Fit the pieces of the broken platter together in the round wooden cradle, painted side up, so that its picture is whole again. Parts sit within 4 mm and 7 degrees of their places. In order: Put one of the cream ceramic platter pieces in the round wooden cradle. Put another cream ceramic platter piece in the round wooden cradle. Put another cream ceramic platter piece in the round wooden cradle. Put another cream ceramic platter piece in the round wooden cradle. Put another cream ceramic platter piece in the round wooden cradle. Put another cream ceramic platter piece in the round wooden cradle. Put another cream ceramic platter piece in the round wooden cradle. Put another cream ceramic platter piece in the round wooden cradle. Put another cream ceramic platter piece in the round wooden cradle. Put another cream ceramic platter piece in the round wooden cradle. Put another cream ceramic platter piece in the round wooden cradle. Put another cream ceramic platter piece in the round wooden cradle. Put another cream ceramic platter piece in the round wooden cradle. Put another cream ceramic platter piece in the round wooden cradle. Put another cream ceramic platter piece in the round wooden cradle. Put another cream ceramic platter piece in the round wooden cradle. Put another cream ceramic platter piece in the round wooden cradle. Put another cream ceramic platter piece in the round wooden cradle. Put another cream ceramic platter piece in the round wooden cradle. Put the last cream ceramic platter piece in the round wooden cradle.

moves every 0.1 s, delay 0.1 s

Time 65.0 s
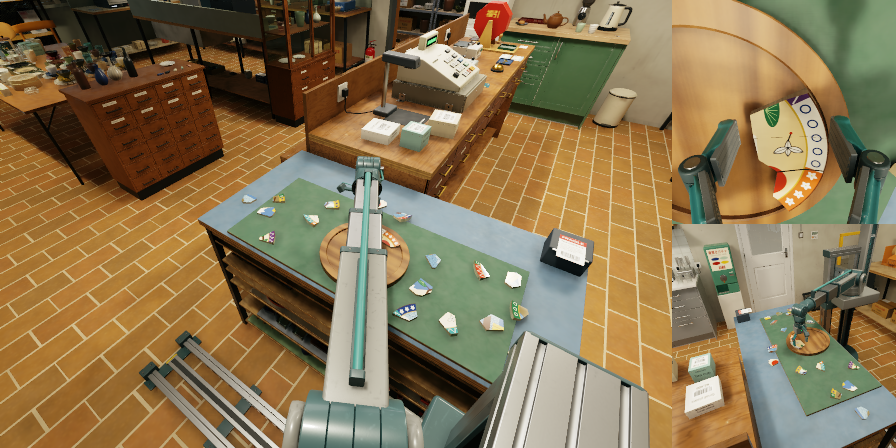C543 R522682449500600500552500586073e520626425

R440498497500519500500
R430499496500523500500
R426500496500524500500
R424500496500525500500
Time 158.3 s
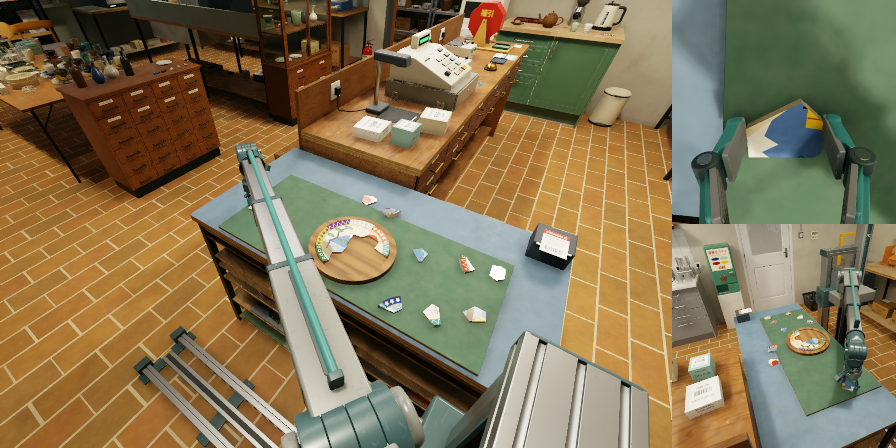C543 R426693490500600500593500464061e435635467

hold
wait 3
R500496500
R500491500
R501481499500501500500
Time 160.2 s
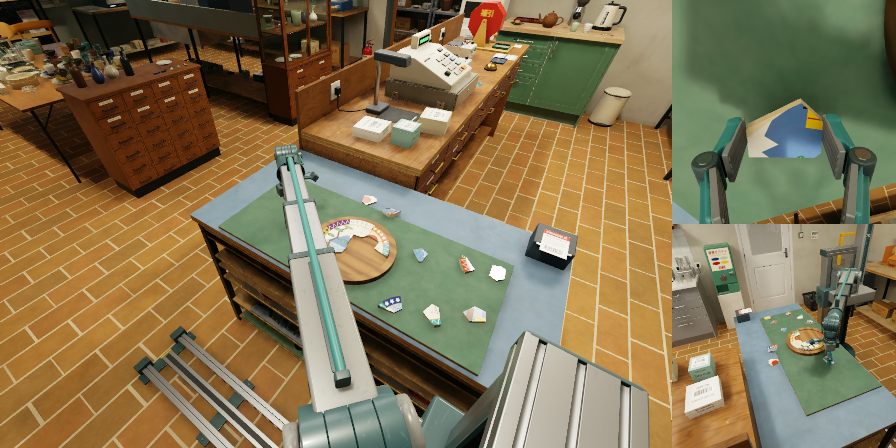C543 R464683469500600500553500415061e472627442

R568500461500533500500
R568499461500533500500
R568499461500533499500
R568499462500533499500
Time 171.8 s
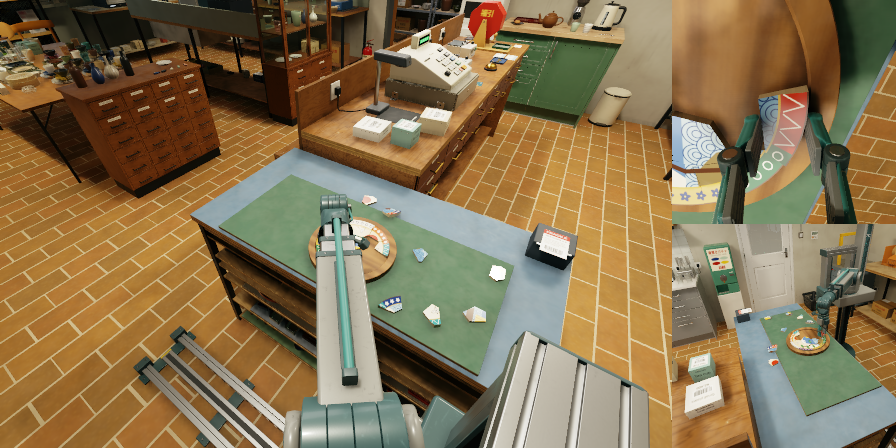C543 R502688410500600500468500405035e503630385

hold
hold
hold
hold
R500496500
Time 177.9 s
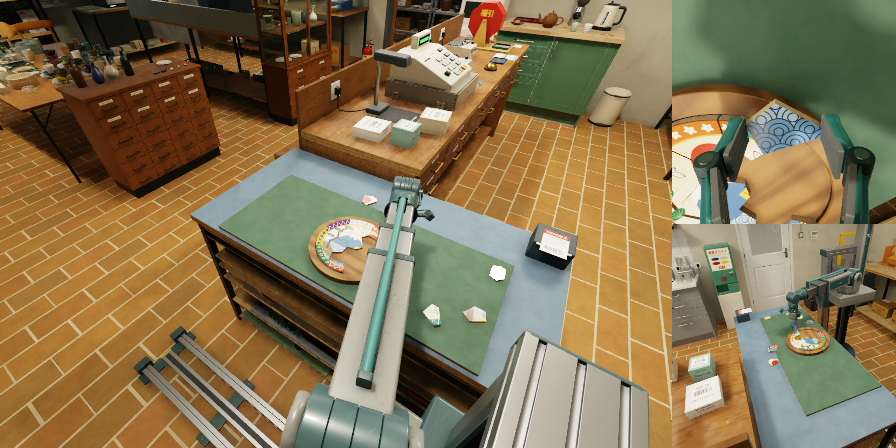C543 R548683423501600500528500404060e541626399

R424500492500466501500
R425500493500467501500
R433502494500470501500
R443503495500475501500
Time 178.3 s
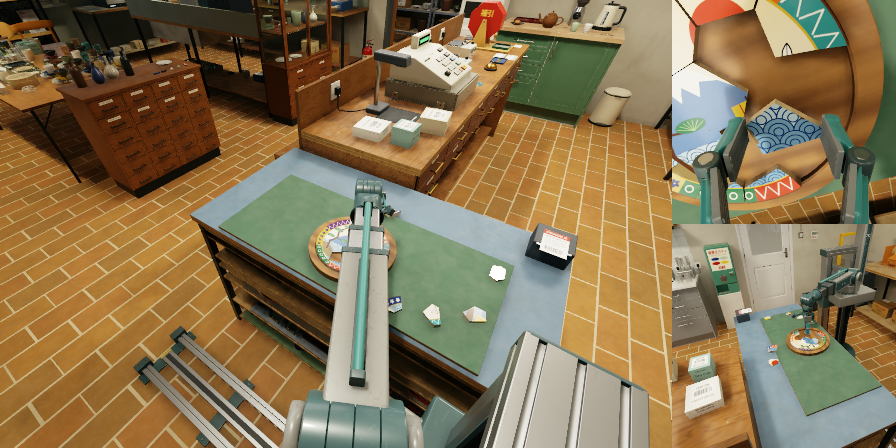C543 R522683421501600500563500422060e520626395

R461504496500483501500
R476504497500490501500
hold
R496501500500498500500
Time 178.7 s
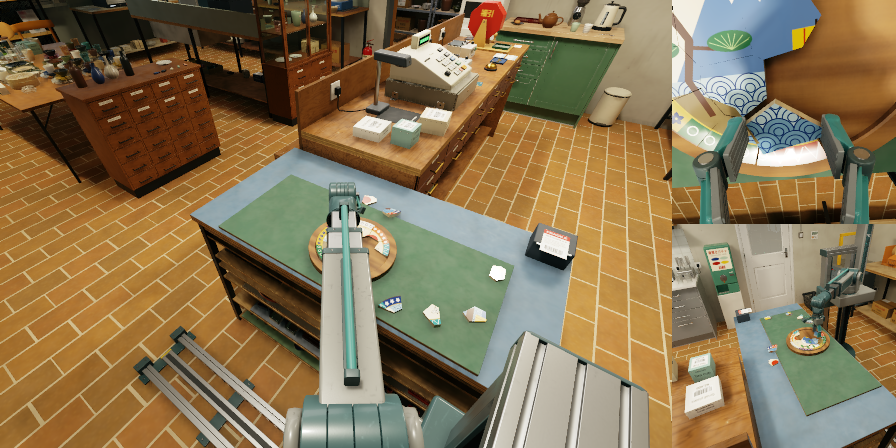C543 R507684419500600500580500439060e507627394

hold
hold
hold
hold
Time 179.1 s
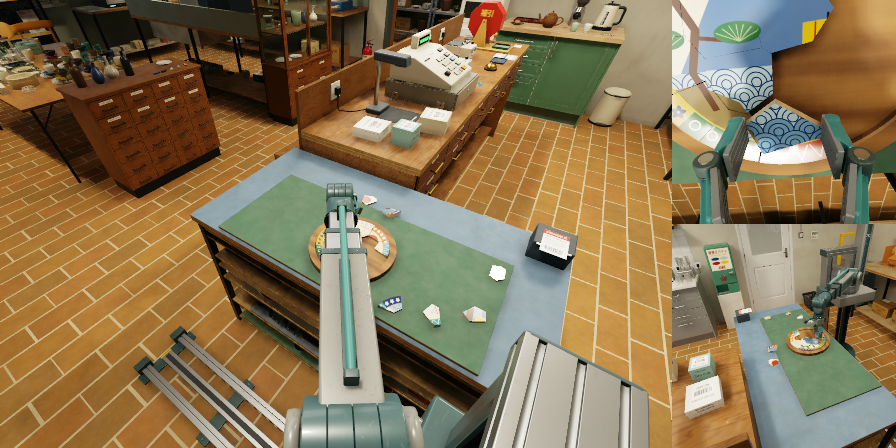C543 R506685419500600500581500441060e506628394

R501502500
R501504500
R500506500
R500506500
R500506500
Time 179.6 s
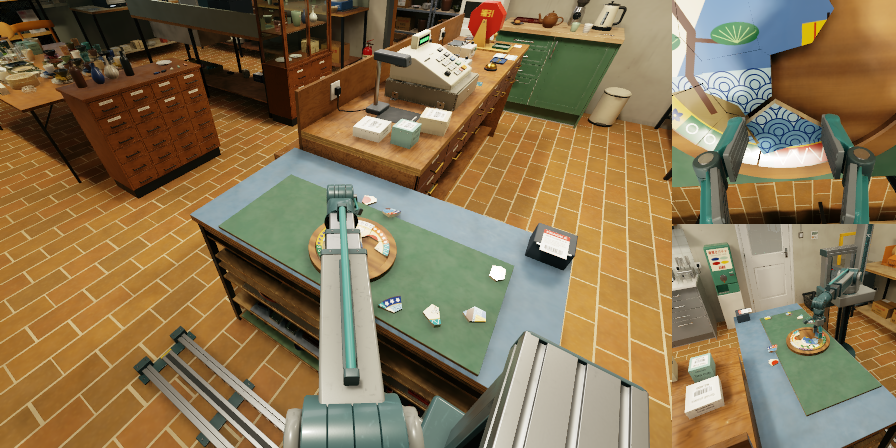C543 R506686419500600500581500441060e506629394

R500506500
R499505500
R497504500
hold
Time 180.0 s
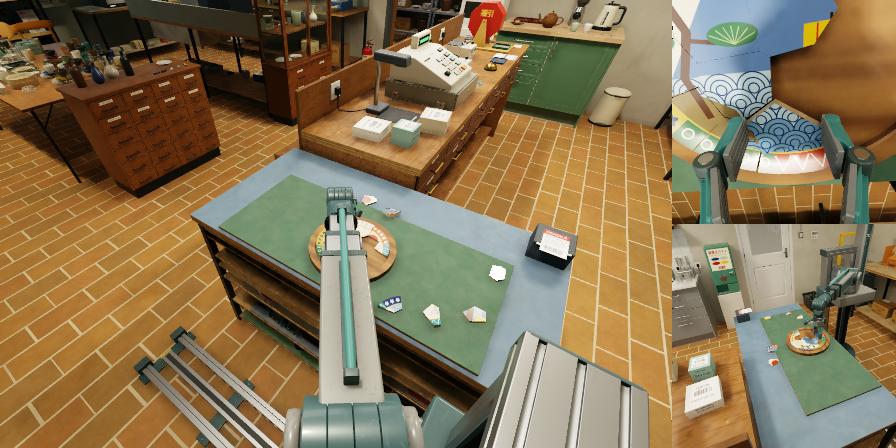C543 R505688419500600500581500441060e506630394

R498501500500500500514
R499501500500500500507
hold
R500500500
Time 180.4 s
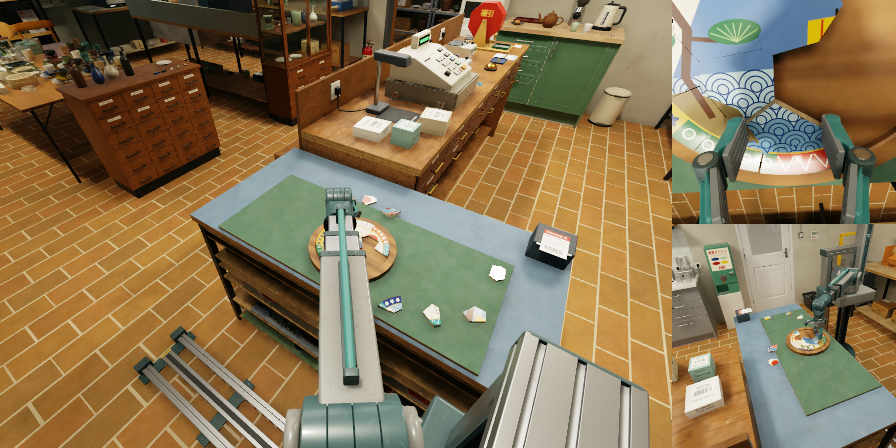C543 R505689419500600500581500441064e506631394

hold
hold
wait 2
R500496500
R500492500
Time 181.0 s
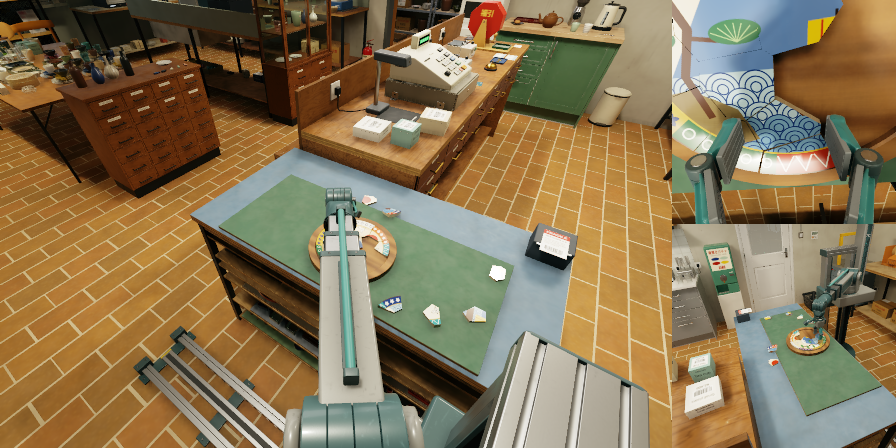C543 R505688419500600500581500441067e506631394

R501485501
R503480503499500500506
R509483511499501501500
R517489521497502501500
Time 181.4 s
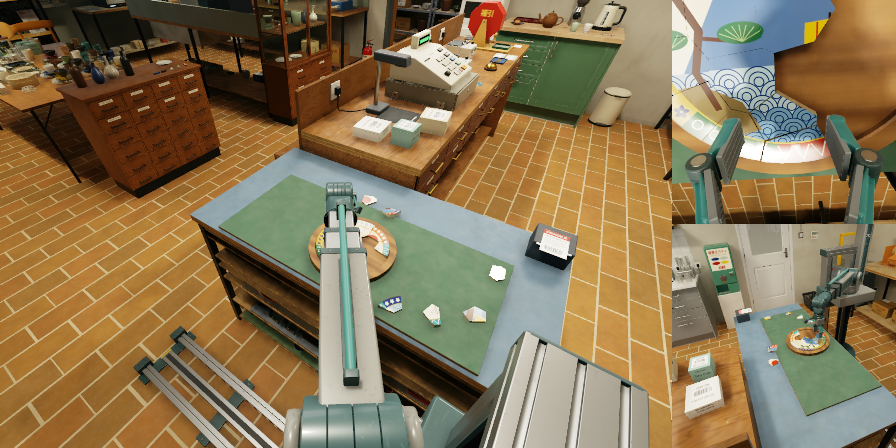C543 R505684419500600500581500441067e506627394

R528496534496504502500
R537499545494505502500
R543500552493506503500
R545500555493506503500
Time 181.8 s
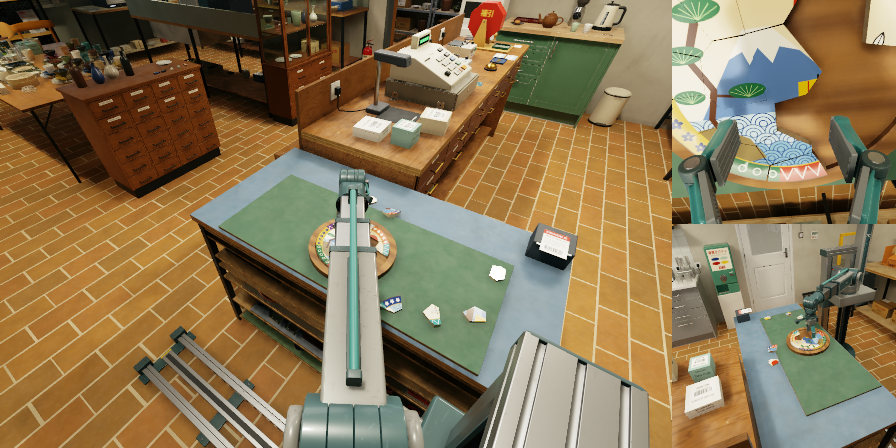C543 R515682431498600495578499437073e513625406

R546500557493507503500
R546500557493507503500
R547500557493507503500
R547500556493506503500
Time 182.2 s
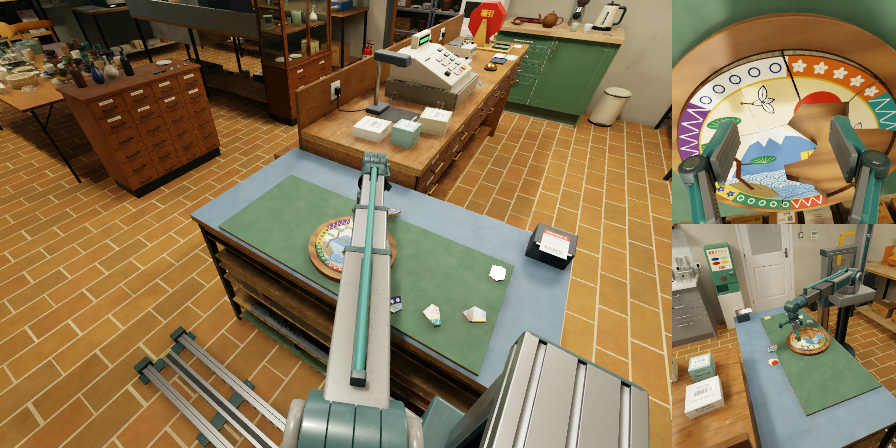C543 R530682450493599487573496431073e529625430

R547500556493506503500
R546500556493506504500
R543503554494506504500
R540506549495506503500
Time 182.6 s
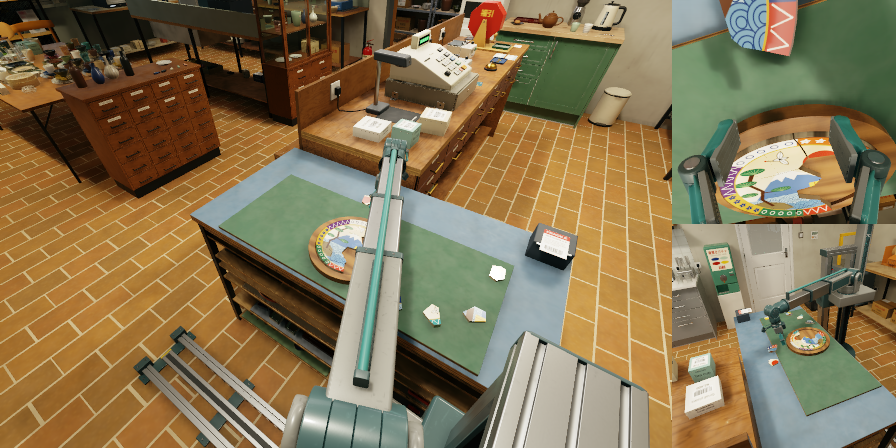C543 R546681470487597479568493427073e546626454

R531512538496505502500
R522517527497503502500
R512516515
R506512507
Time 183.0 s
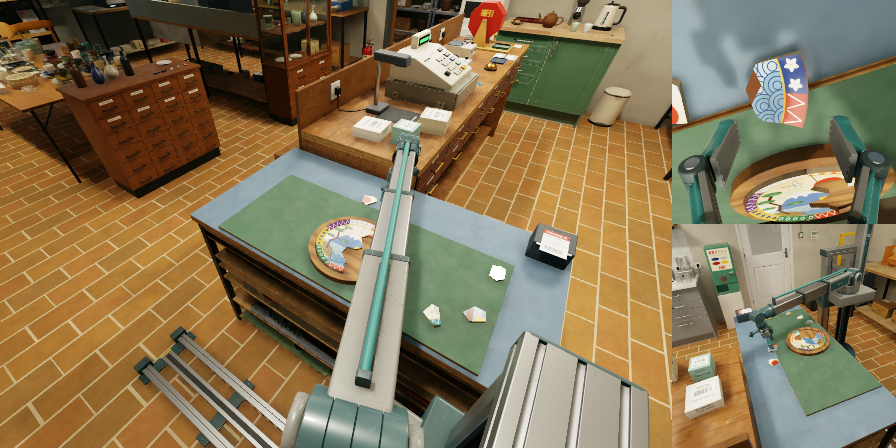C543 R556686482483595475564491424073e559630471

R502506502
hold
R500501500
hold
hold
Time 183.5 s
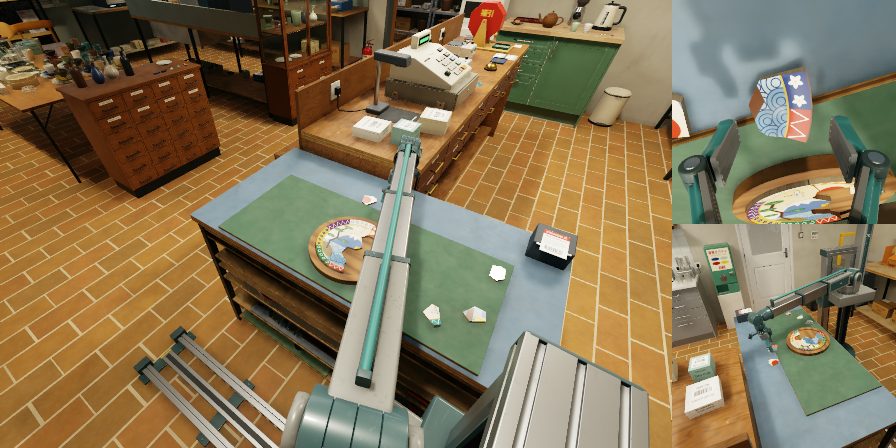C543 R557688483483595475564492424073e560633473

R501505502501500500500
R501510503
R501514502502500500500
R500515501501500500491
R499512499
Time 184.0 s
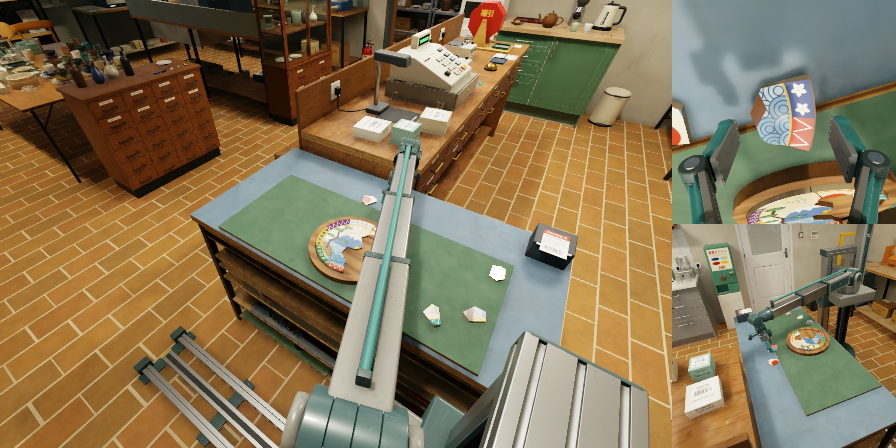C543 R557691484483596476564492424073e561635473

R499509499
hold
hold
hold
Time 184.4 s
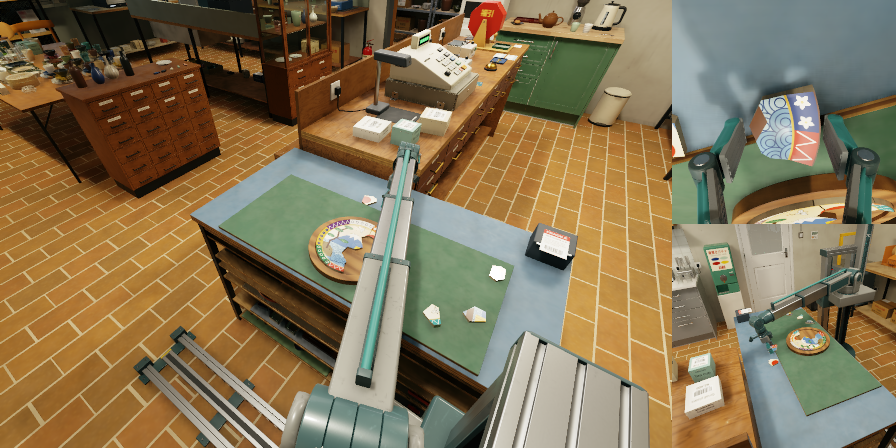C543 R557694484483596477564493424064e560638473

R500500500500500500486
hold
hold
hold
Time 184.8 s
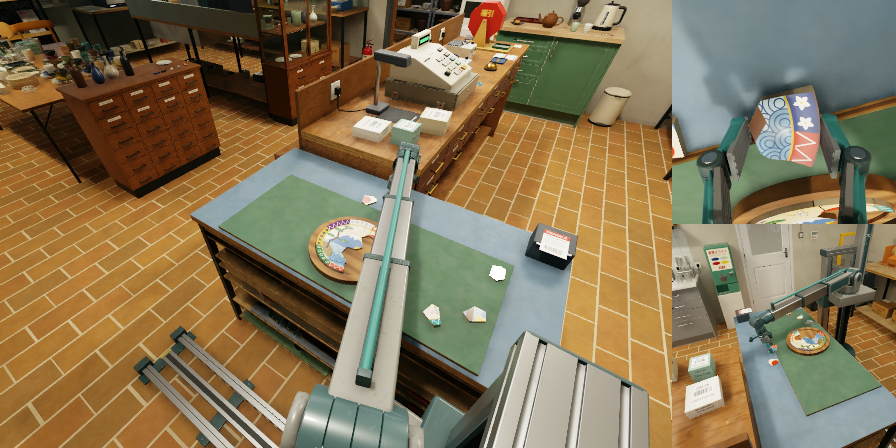C543 R557694484483596477564493424056e560638473

hold
R500500500500500500493
R500500500500500500504
hold
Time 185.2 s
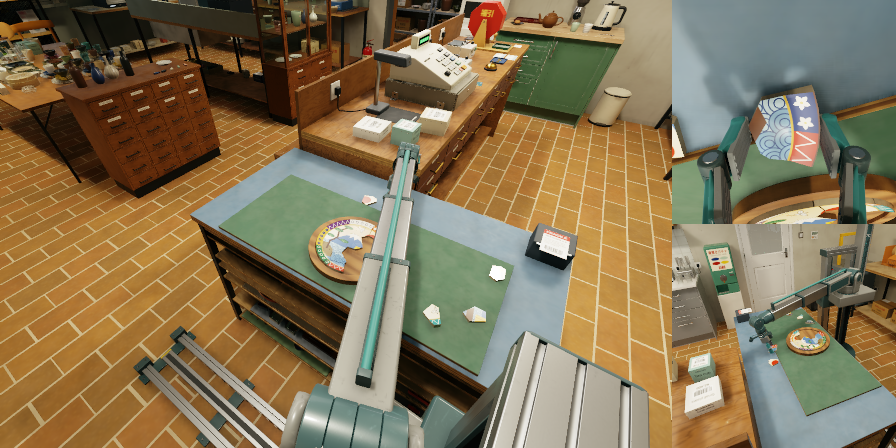C543 R557694484483596477564493424056e560638473

hold
hold
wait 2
R499497500
R499492500
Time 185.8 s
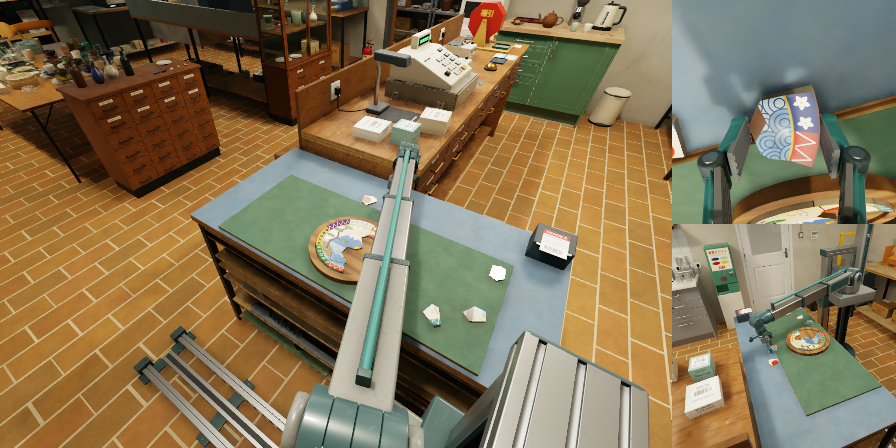C543 R557694484483596477564493424056e560638473

R499481499
R498473496501501500500
R493471486502503499500
R487476474502507498500
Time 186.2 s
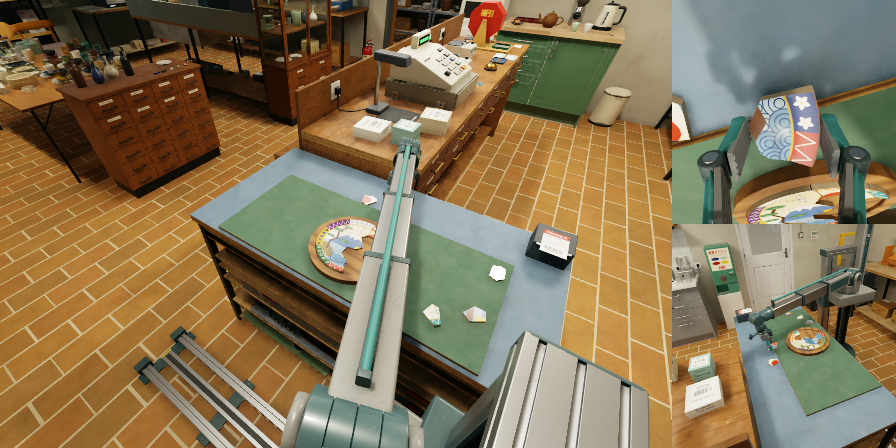C543 R557689483483596477564493423056e560634472

R478486458503511497500
R471493446504514496500
R466498437505517495500
R464499432505518495500
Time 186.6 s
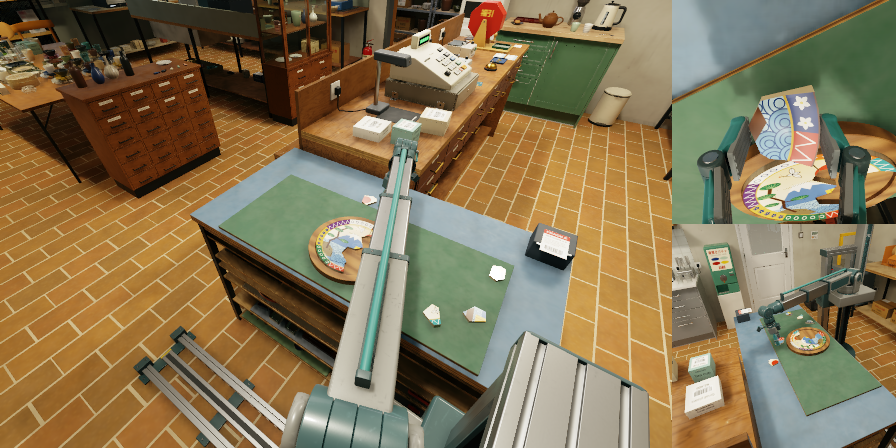C543 R549683469484597483553494415056e554628457

R464500431505518494500
R464500430505518494500
R464500431504518494500
R464500430504519494500
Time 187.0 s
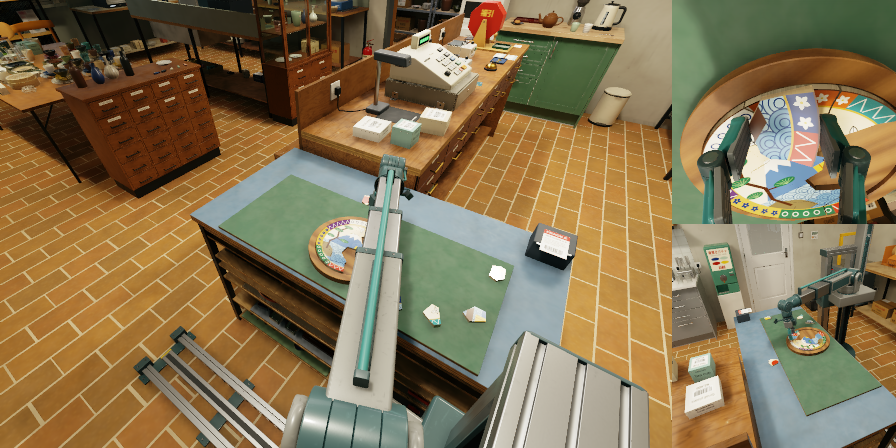C543 R537683445489599492533497406056e540627429

R464500431503519493500
R465500432503518493500
R469501439502516494500
R474503449502513495500
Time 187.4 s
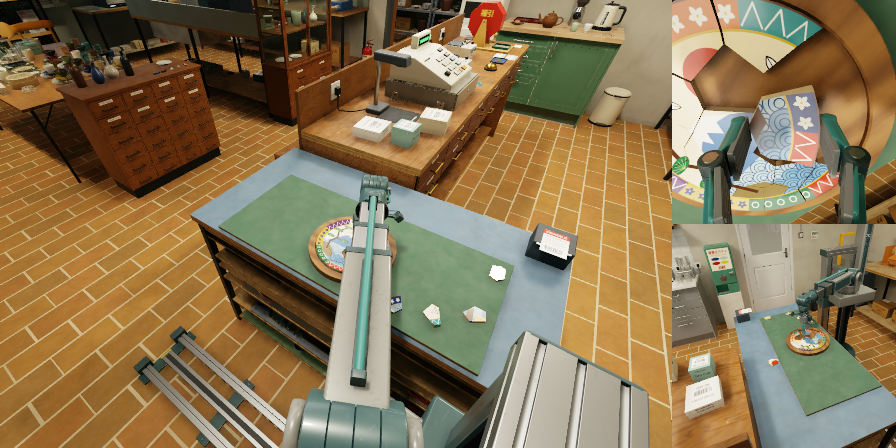C543 R525683422496600498512499401056e526626401

R482504465501509497500
R489504479500506498500
hold
R498501497
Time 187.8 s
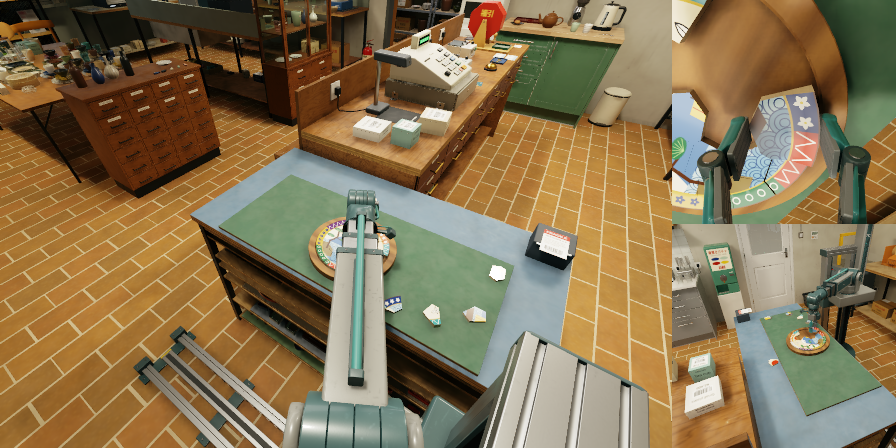C543 R519684410499600500501500400056e518627386

R499500499500500500500
hold
hold
hold
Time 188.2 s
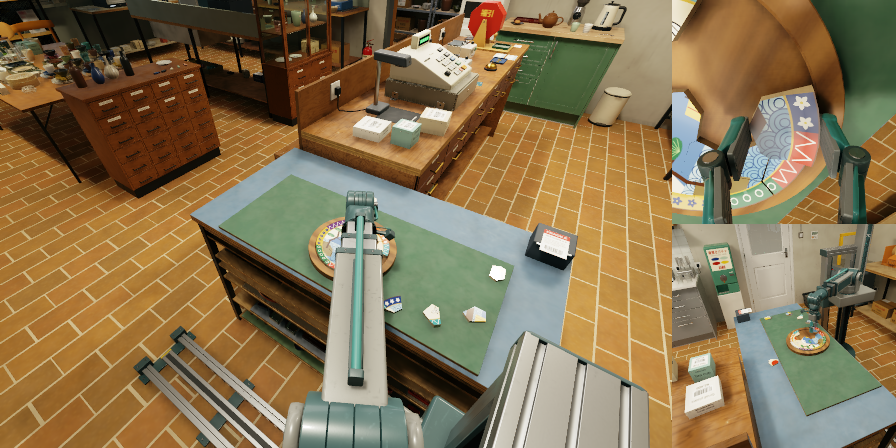C543 R518685410500600500501500400056e517628385

R500501500
R500503500
R500505500
R500506500
R500506500
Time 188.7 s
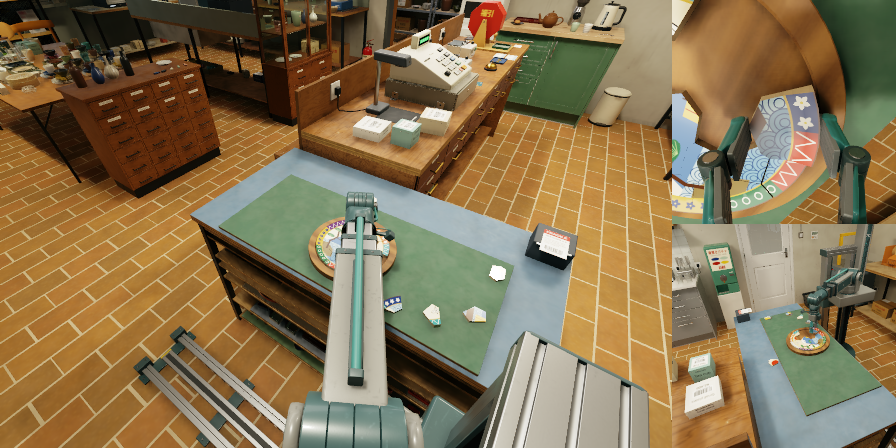C543 R518686410500600500501500400056e517628385

R500506500
R500506499
R499505498
hold
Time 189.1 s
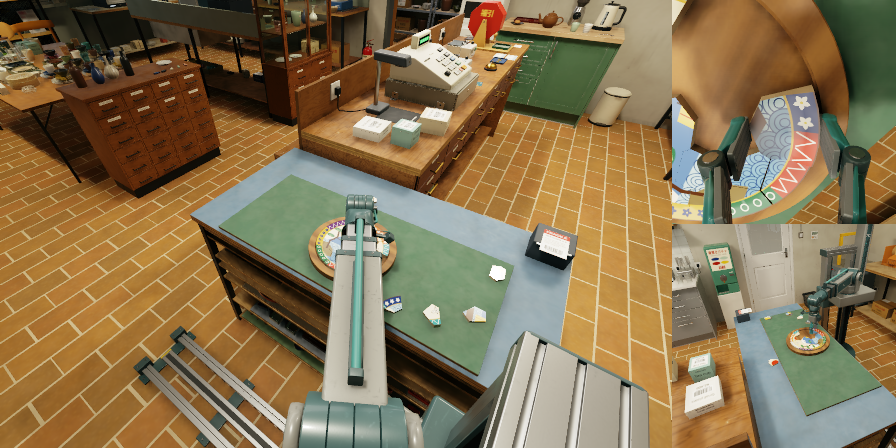C543 R518688410500600500501500400056e517630385

hold
R499501499500500500514
R500500500500500500507
R500500500
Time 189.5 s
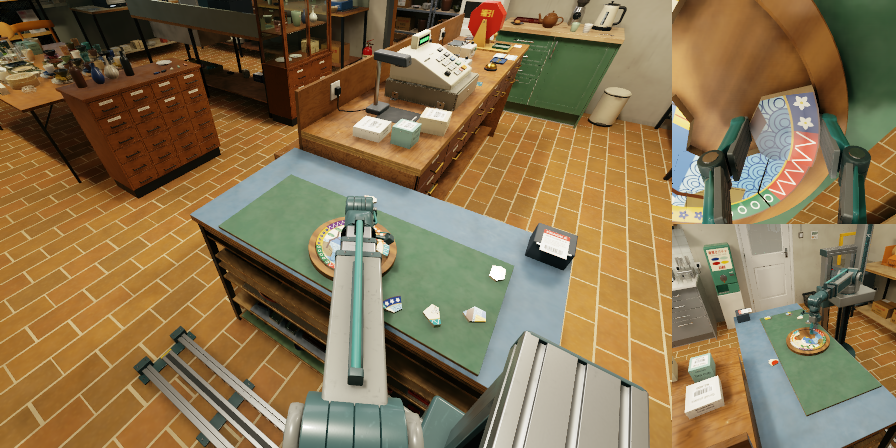C543 R518689409500600500501500400056e517631384

hold
hold
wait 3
R500495500
R500488500
